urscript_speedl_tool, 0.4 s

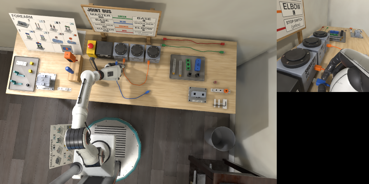R -158 1366 396, 7 84 54, 100 -4 -7, 2, tips 25 49 154, 26 81 157, 9 64 89, -14 61 79, -31 59 72. Base. Camera 2205, 0 99 14, 100 0 0

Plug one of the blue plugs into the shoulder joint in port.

speedl(in_tool([0.021, -0.001, 0.014, -0.04, -0.10, 0.08]), a=5)
rq_move(255)
set_thumb([0.000, 0.000, 0.000])
set_index([0.000, 0.000, 0.000])
set_middle([0.000, 0.000, 0.000])
set_ring([0.000, 0.000, 0.000])
set_little([0.000, 0.000, 0.000])
set_base([0.000, 0.000, 0.000])
